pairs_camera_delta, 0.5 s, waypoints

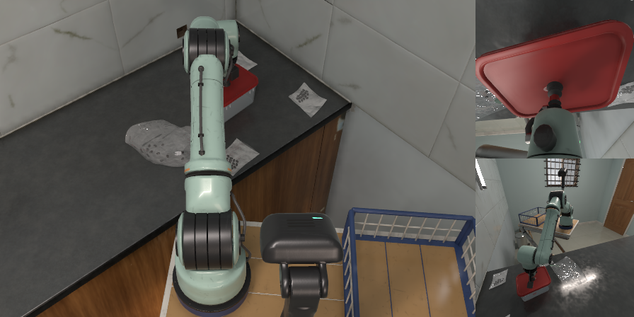R -35 -229 1705, 1 64 77, 71 -54 45, 0. Camera 2084, 0 -65 -76

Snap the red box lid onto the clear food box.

position x=+0 y=+3 z=+5 grip=+40
